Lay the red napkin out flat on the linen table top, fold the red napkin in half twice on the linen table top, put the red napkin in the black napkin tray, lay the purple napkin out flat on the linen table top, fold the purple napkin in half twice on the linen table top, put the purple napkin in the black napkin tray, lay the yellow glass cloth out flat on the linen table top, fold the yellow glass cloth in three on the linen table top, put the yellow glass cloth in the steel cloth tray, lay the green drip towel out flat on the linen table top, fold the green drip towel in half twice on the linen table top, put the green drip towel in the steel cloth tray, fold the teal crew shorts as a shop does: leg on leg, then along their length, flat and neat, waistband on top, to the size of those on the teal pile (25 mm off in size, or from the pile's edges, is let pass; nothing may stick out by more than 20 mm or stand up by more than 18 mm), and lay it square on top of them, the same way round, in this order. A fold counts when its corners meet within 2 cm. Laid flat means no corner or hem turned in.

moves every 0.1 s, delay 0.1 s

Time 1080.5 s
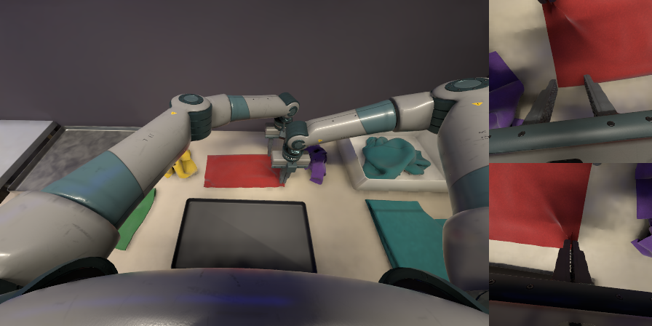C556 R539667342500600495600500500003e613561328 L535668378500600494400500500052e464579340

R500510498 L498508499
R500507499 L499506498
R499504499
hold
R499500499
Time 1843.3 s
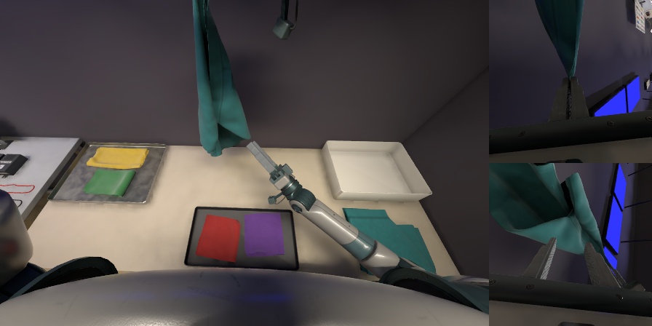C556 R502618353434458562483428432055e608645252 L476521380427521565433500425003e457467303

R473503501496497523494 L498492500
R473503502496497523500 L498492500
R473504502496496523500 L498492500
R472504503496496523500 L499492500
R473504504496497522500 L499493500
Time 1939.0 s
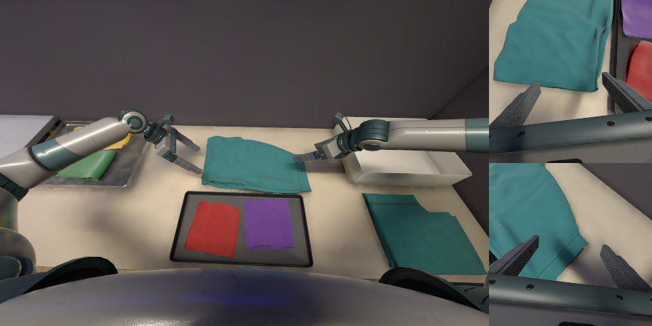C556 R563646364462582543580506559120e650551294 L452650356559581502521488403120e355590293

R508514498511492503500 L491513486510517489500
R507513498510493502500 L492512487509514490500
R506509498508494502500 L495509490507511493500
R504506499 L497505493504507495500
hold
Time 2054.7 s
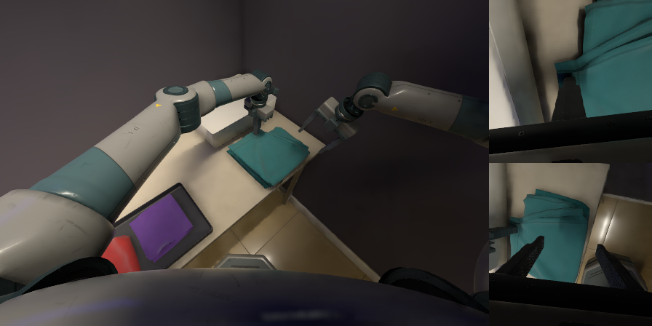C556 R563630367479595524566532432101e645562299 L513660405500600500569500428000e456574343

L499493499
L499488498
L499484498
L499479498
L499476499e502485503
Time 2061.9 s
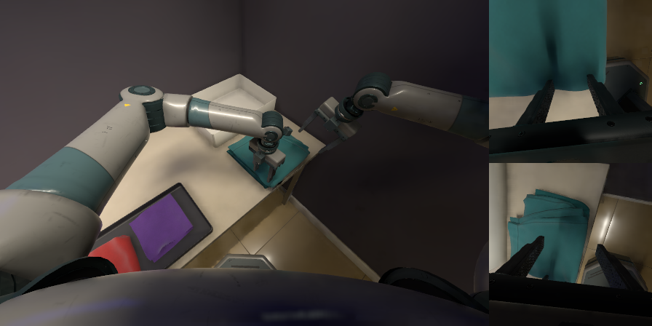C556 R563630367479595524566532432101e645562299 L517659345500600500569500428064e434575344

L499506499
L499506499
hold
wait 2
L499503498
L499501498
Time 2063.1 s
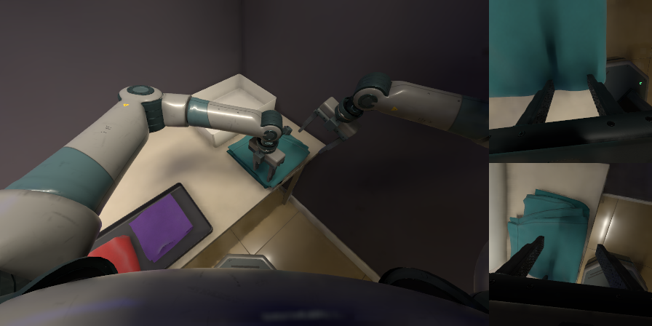C556 R563630367478595524566532432101e645562299 L517657345500600499568500427064e433575344

L483490512
L485501511
L490510507
L496514502
L498514500e502506499
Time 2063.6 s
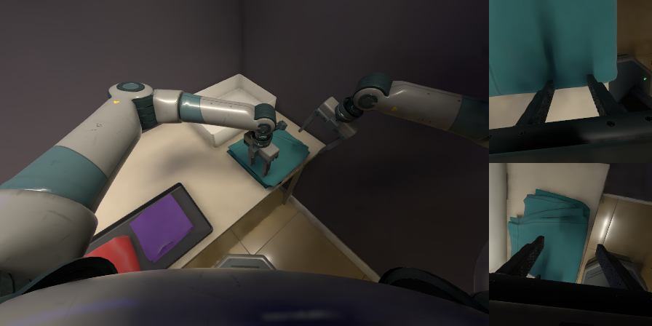C556 R563630367479595524566532432101e645562299 L512656349500600499566499425064e429573344

L499511499
L499509498
L499507498
L499506498
L499505499
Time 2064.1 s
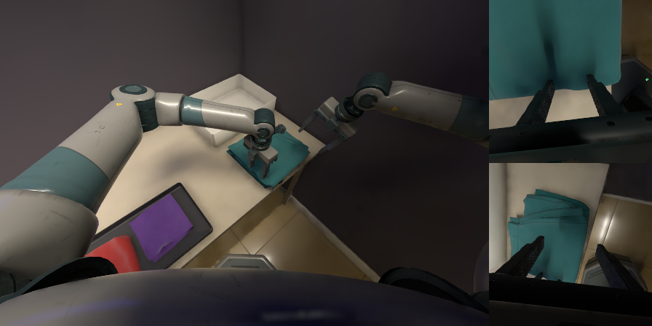C556 R563630367479595524566532432101e645562299 L512660350500600500566500425064e429574344

L499505499500500500500
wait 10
L499503498
L499501498
L499498499
L499494499
L498488500
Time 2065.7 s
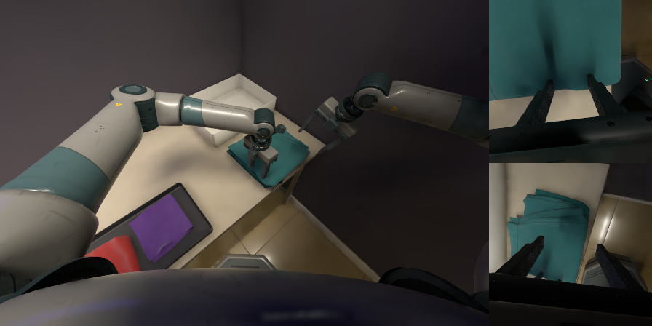C556 R563630367479595524566532432101e645562299 L512659350500600500565500424064e429574344

L495482502
L490483509
L485489514
L487500513
L492508507
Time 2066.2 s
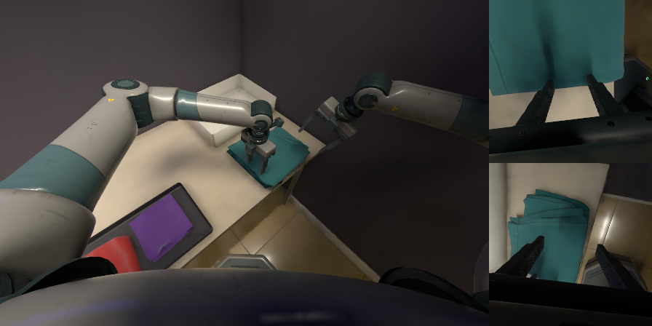C556 R563630367479595524566533432101e645562299 L509654353500600500566500425064e426571344

L497513502
L499513500
L499511500
L499509500
L499508499
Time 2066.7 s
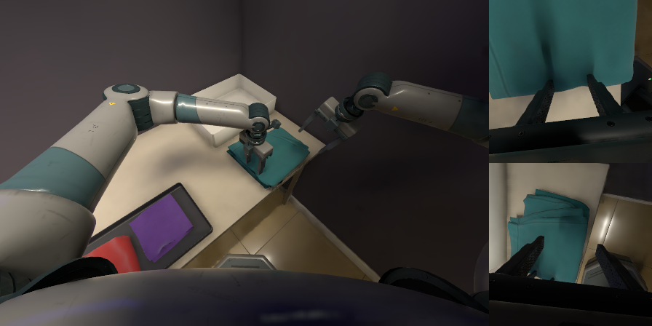C556 R563630367478595524566533432101e645562299 L508659354500600499566500425064e425574343

L499507499
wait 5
L499503498
L499502498
L499499499
L499495499
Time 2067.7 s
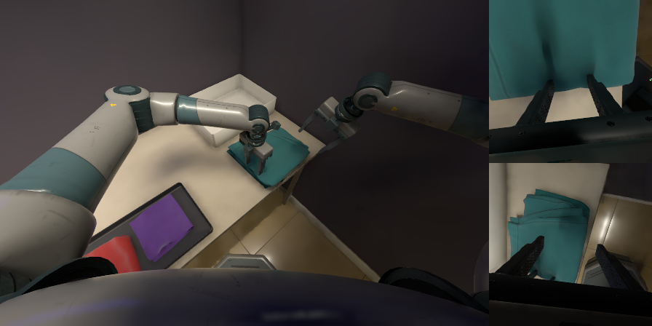C556 R563630367479595524566532432101e645562300 L508660355500600500566500425064e426575343

L499491499
L499487498
L499480498e500486503
L498473498500500500540
L496463496500498500540
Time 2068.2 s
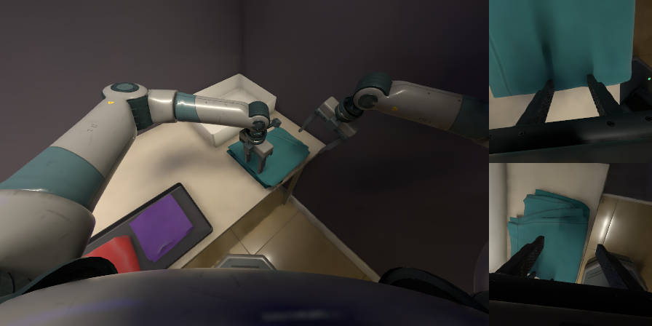C556 R563630367479595524566532432101e645562299 L508656354500600500566500425064e425572343

L495458493500496500540
L493459490500496500524
L493467489500496500500
L494479491
hold
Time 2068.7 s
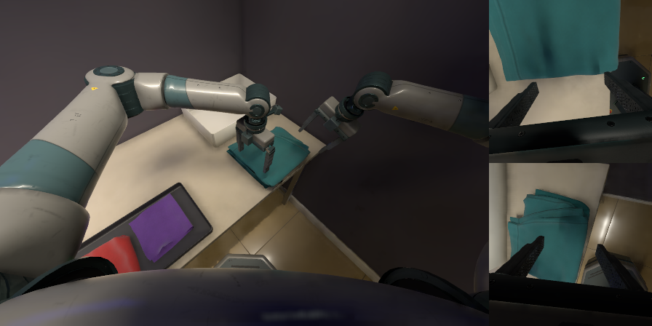C556 R563630367478595524566532432101e645562299 L506640351500600500569500428128e422562345

hold
L499499499
hold
hold
hold
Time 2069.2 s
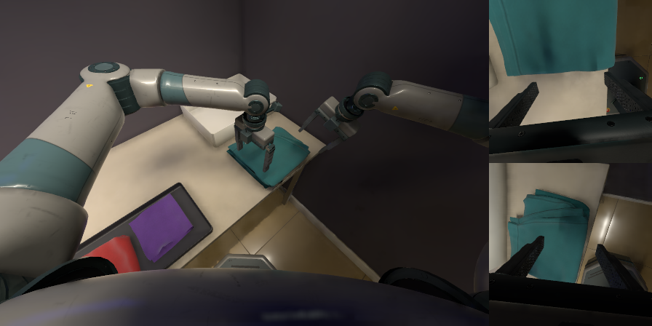C556 R563630367479595524566532432101e645562299 L506638351500600500570500428128e421562345

hold
L498500499
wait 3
L502498492
L506496483
L513493471
L517491463
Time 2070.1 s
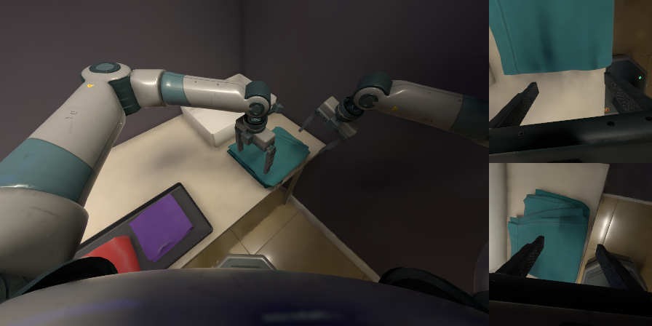C556 R563630367479595524566532432101e645562299 L507638348500600500570500428128e422562345

L520490457e524496503
L519490456
L517492461
L512494469
L507496481
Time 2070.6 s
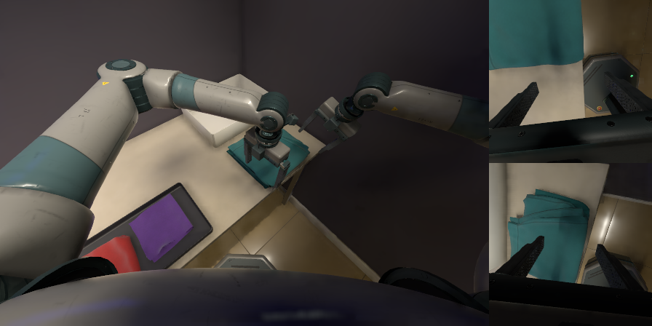C556 R563630367478595524566533432101e645562299 L515635332500600500570500428128e430561346

L503497490
hold
hold
hold
R503489488502500501514 L501485485505500505500
R508480478504500503528 L504470470511500509500
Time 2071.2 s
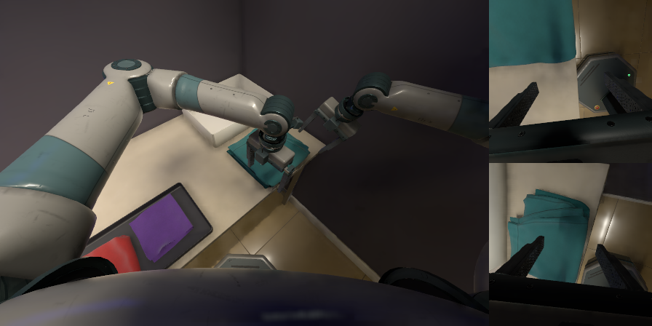C556 R563630367479595524566532432101e645562299 L516634328500600500570500428128e434561346

R512471469506500504500 L506458459516501513500
R514471467506500505500 L507457457517500514500
R509478476 L504469469512500511500
hold
hold
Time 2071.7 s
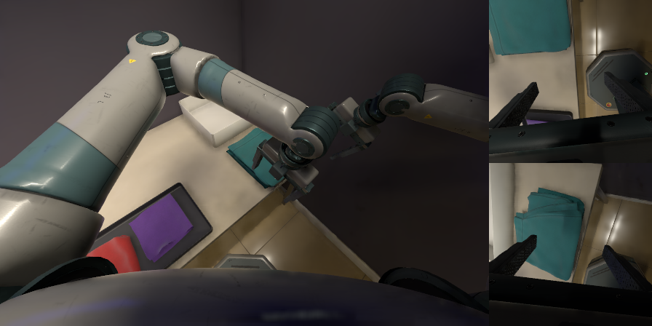C556 R567621357474591531564540434128e653559287 L519621315485597518568523430128e455546346

R497499500 L496498500
hold
hold
hold
hold
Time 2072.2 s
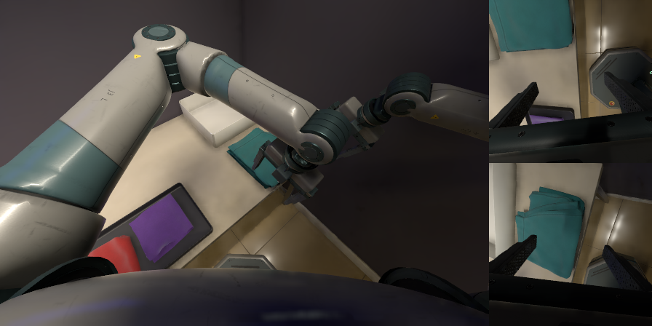C556 R567620356474591531564540434128e654559285 L519619314483597519567526431128e459545345

R499499498 L500499498
R499499498
L500499498
hold
hold
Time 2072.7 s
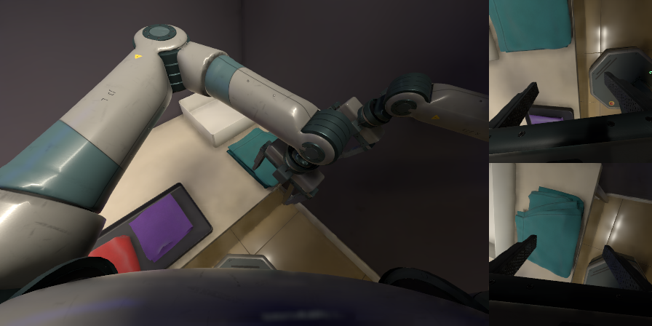C556 R567620356473591531564540434128e654559285 L519619314483597519567526431128e459545345

hold
hold
hold
hold
hold
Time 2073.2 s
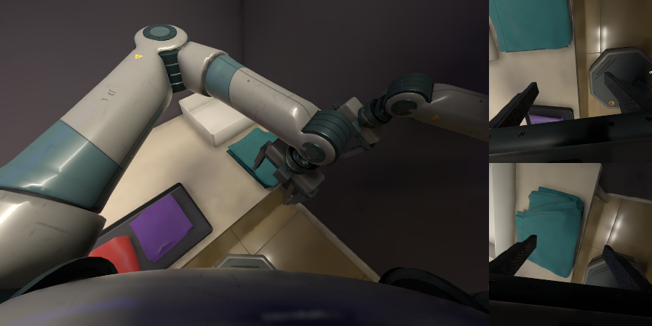C556 R567620356473591531564540434128e654559285 L519619314483597519567526431128e459545345

hold
hold
hold
hold
hold
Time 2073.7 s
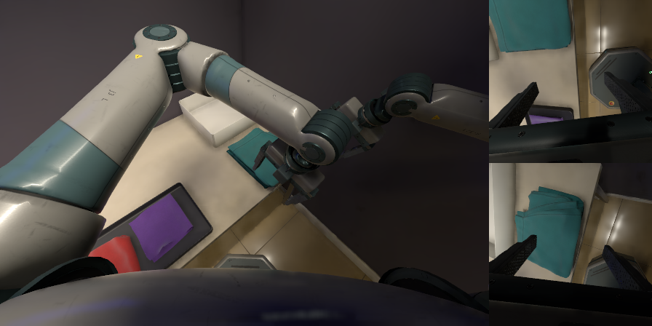C556 R567620356473591531564540434128e654559285 L519619314483597519567526431128e459545345

done
